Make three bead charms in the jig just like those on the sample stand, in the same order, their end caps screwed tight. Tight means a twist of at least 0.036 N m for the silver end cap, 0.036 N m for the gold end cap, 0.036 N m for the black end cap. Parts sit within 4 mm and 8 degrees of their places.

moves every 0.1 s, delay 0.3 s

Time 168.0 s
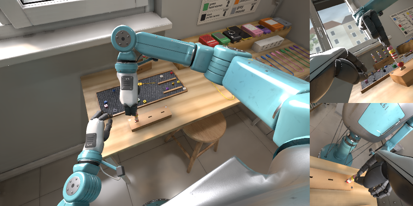C553 R484604322501600502494502400000t515537624i516557625m507544570e549563329 L460614319511559580517578440002t515462624i521445625m504444625e434609198

R500499501500519500500
R500500501500519501500m500500497
R500500500500519501500
R500500500499519500500
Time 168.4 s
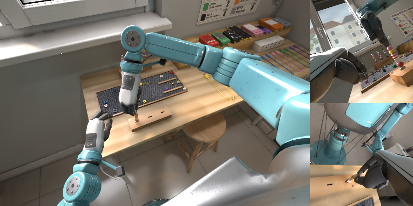C553 R484604322501600502466502406000t515537624i516557625m507544566e555564329 L460614319511559580517578440002t515462624i521445625m504444625e434609197

R501500500499519500500m500501499
R502500500500519500500e518499499
R501500500500519500500t502494503i499508503m499499511
R501500499500519500500t502497503
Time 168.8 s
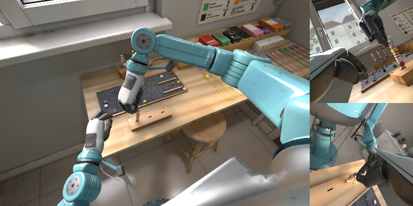C553 R484604322501600501444502417000t514544622i517550623m507544564e562565328 L460614319511559580517578440002t515462624i521445625m504444625e434609197

R501500499500519500500t502499502
R501500500500519500500i500501500
R500501500500519500500t502506498i501490497m500501499
R500501500500519500500t503512495i503483494m501500497
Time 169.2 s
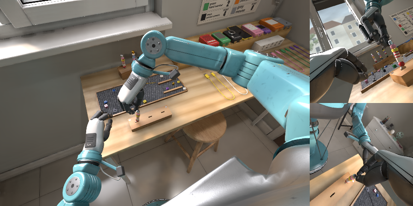C553 R484603322502600501422502438000t514542624i516557626m506543573e568565328 L460614319511559580517578440002t515462624i521445625m504444625e434609197

R500500499500519500500t503517493i503481492
R500500499500519500500t504516493m500500497
R500501499500519500500m500500497
R500500501500519500500i496491496m500500497
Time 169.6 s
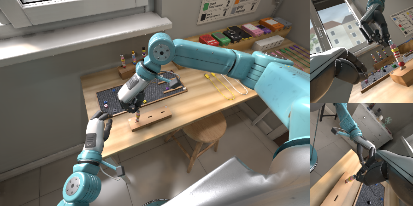C553 R484603322502600500408502462000t513544623i518553625m506543572e574565326 L460614319511559580517578440002t515462624i521445625m504444625e434609197

R500500501500519501500t504506498i496495498m500500497
R501500501500519500500t504505498i497495497m500500497
R501500500500519500500t505506498i499492496m500500497
R500500500500520500500m500500497
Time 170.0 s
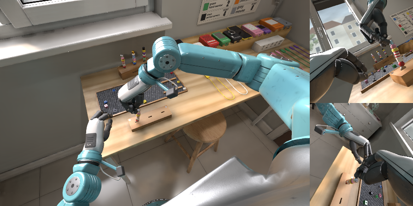C553 R484603322502600500401502488000t513553619i522544622m506544569e577566325 L460614319511559580517578440002t515462624i521445625m504444625e434609197

R500500500500520500500m500500497
R500500500501519500500m500500497
R500500500501519500500m500500497e497503499
R500501500500519500500m500501498
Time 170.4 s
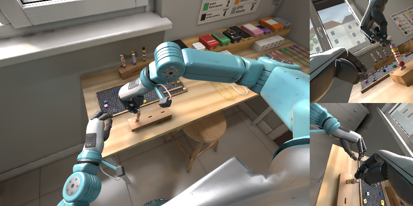C553 R484603322502600499401502517000t512553619i522543621m506544566e578567324 L460614319511559580517578440002t515462624i521445625m504444625e434609197

R500500500500519500500
R500500500500519500500
R500500500500519500500
R500501500500519500500
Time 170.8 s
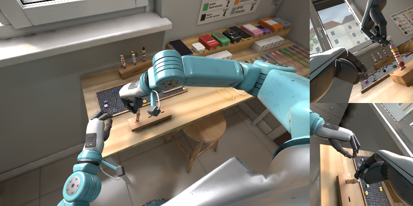C553 R484604322501600499410502543000t512554619i522543621m506545563e577569323 L460614319511559580517578440002t515462624i521445625m504444625e434609198

R500501500500519500500
R500500500500518500500
R500500500500515499500
R500500500500512499500
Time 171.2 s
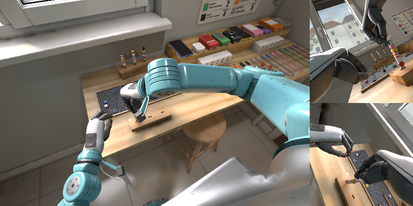C553 R484604322501600499425501566000t512554619i522543621m506546563e572573323 L460614319511559580517578440002t515462624i521445625m504444625e434609198

Rt504503499i497497498
Rt504501500i497499499
R501501500t504498501i497501500m500500499
Rt506496502i498502501
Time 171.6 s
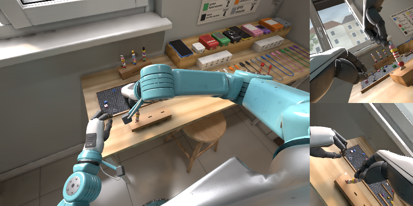C553 R484604322501600498440502580000t512554619i522543621m506546563e567576322 L460614319511559580517578440002t515462624i521445625m504444625e434609198

hold
hold
R499500499t508498502i500501500
R498500498t508500501i500499499
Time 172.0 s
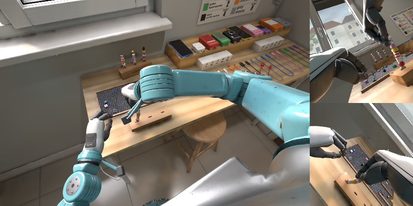C553 R484604322501600498440502580000t508552619i518545622m506546563e567576322 L460614319511559580517578440002t515462624i521445625m504444625e434609198

R497499497t508502500i501497499
R496498497t508504499i501495498
R496496497t508506498i501494497
R496495498t508507497i501492496
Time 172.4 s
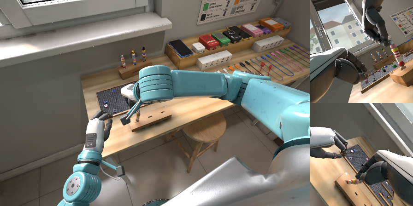C553 R484604322501600498440502580000t508552619i518544621m506546562e566576322 L460614319511559580517578440002t515462624i521445625m504444625e434609197

R497493498i501493496
R498492498
R499492499
R499493500t508507498i501495498m500499500
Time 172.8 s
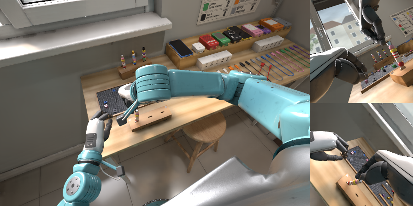C553 R482602321501600498440502580000t509553619i519542621m506546562e564577322 L460614319511559580517578440002t515462624i521445625m504444625e434609197

R499495500t508499501i500502501m500500502
Rt506486504i498514504m500498505
Rt504476505i497523505m500497508
Rt504477505i497523504m500499509
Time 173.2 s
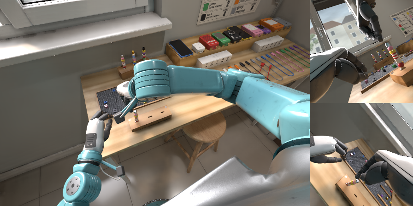C553 R482599320501600498440502580000t509553619i519542621m506545563e562576323 L460614319511559580517578440002t515462624i521445625m504444625e434609198

Rt505481504i497519504
Rt503492501
Rm500500502
Rt502499500
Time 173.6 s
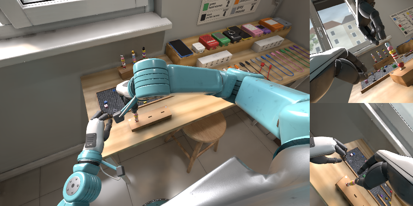C553 R481599320501600498440502580006t512532624i516563625m506543572e561575323 L460614319511559580517578440002t515462624i521445625m504444625e434609198

hold
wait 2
R501500501498500502500
R502500502496499504500
R503500503494498506500e519498499
